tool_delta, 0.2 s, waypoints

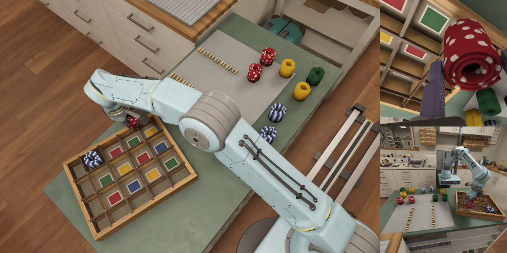R -262 766 406, 0 100 0, 23 0 97, 53. Base. Camera 910, -6 89 44, 100 7 0

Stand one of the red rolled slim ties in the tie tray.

R523457499500500500494 B500500500
